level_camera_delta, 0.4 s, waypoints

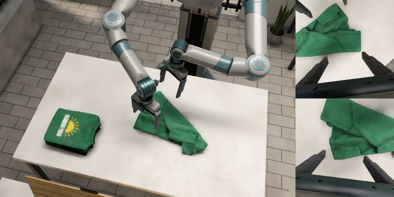R -3 1317 752, 0 100 0, 76 0 -64, 128. L 118 1272 904, -10 99 -9, -63 0 77, 114. Base. Camera 1405, 0 84 55, 100 0 0

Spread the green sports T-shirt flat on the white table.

R508512495500463500496 L409558500497512504497
